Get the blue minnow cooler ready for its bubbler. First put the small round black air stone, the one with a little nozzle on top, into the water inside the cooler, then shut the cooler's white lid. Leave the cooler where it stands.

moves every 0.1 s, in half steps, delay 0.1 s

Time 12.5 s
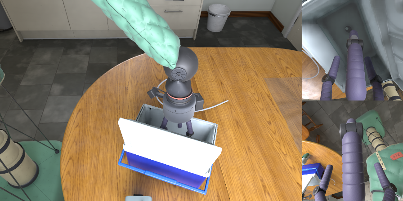C549 R345569263500600500400500493102e286476320 L524633337509599488472491404061e449521364

L446372488476504503500
L445374485476504503500
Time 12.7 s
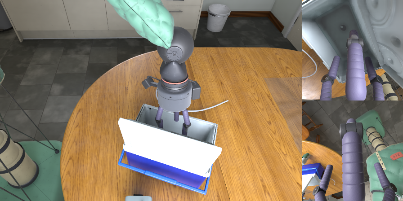C549 R345569263500600500400500493102e286476320 L519622336508598481471484405061e445511366

L444376482476504503500
L440388476478502504500
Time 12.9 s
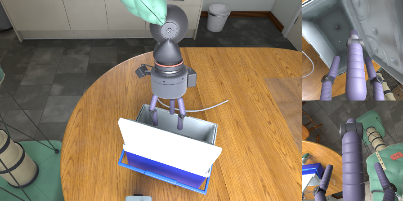C549 R345569263500600500400500493102e286476320 L514609334508596473470476408061e438498370

L439406466482502504500
L436432454487502503500
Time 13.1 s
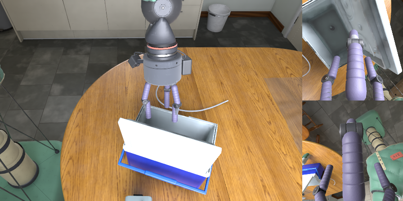C549 R345569263500600500400500493102e286476320 L510601333507594468470471409061e435494370

L437454447
L448472453
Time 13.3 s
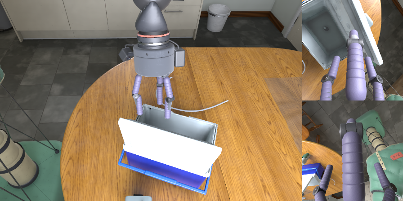C549 R345569263500600500400500493102e286476320 L505595329507593464470467410061e431489371

L463484467
L479492485
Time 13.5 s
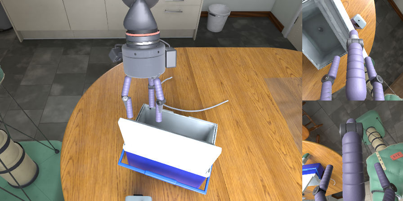C549 R345569263500600500400500493102e287476320 L500592324506593463469467411061e427486370

L489494495
hold
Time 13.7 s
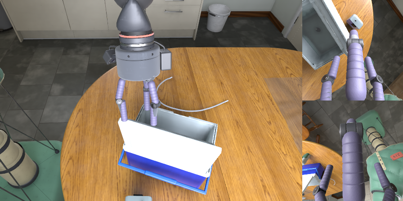C549 R345569263500600500400500493102e287476320 L498592322506593463470467411061e426485369

hold
hold
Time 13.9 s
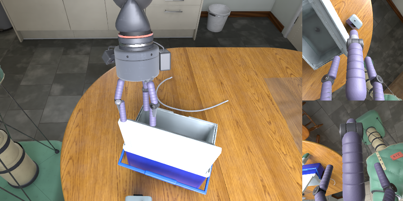C549 R345569263500600500400500493102e287476320 L498592322506593463469466411061e426485369

hold
hold
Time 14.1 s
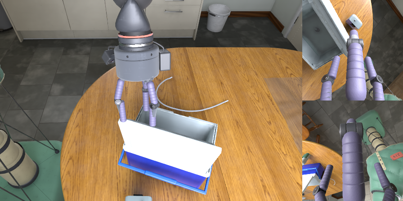C549 R345569263500600500400500493102e286476320 L498592322506593463469466411061e426485369

hold
hold
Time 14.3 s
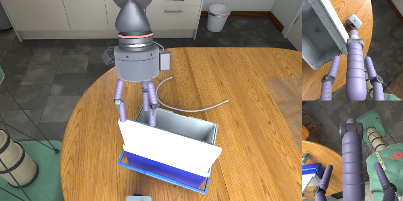C549 R345569263500600500400500493102e286476320 L498592322506593463469466411061e426485369

hold
hold
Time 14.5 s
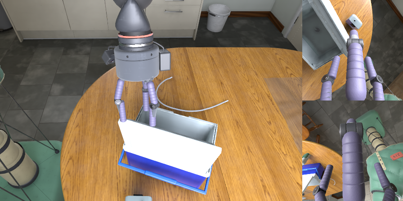C549 R345569263500600500400500493102e286476320 L498592322506593463469466411061e426485369

hold
hold
